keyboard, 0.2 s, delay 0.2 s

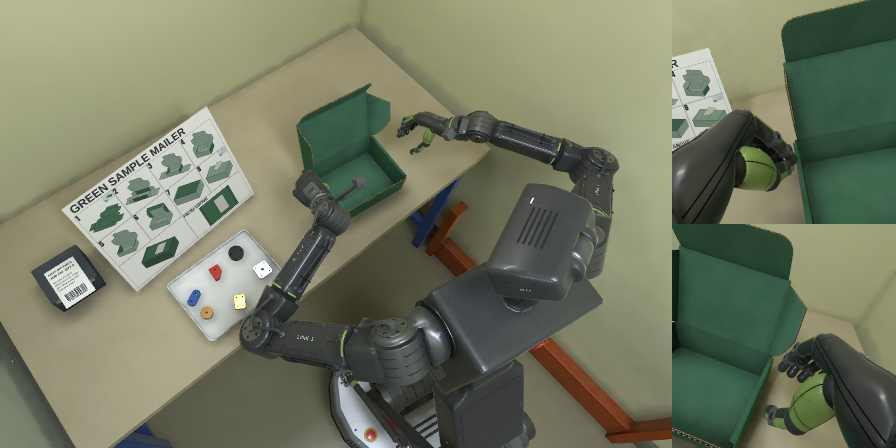R 301 1131 830, -43 89 -12, -55 -16 82, 45, tips 15 17 125, 21 77 125, 4 77 125, -13 77 121, -27 80 110. L 51 1129 670, 20 87 45, 71 19 -68, 0, tips 15 -45 123, 23 -50 125, 5 -49 124, -12 -51 122, -28 -53 109. Base. Camera 1280, 8 89 44, 100 -8 0

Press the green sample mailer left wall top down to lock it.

R> a2 r5 w9 k2 e6 j6 x1 L> d3 f5 w1 k4 e6 j3
